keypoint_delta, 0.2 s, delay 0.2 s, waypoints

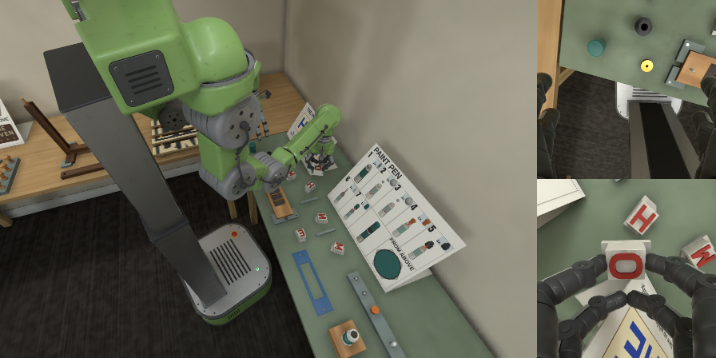R 196 806 721, 1 100 1, -99 1 15, 28, tips 18 -22 146, 18 22 146, -18 7 142, -18 -7 142. L -74 714 862, 0 100 0, 57 0 -82, 126, tips 18 74 147, 18 -74 147, -18 -74 147, -18 74 147. Base. Camera 920, -1 78 63, 100 1 0

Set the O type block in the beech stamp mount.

R463458505469500478524499519t500506499i500491498m500505502r500495502 L500500500500500501500500501 B500500500
